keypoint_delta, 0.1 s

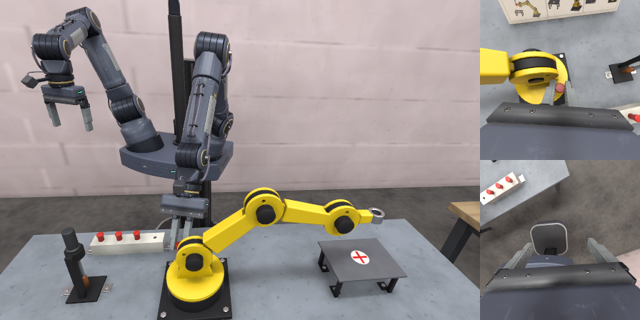R -516 284 759, 0 100 0, -97 0 23, 110. L -127 476 460, -8 83 -56, -99 0 14, 17. Base. Camera 593, 2 45 89, 100 -5 0

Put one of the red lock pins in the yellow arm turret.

R500500500500500500500500500 L501513500516500498482500503 B500500500
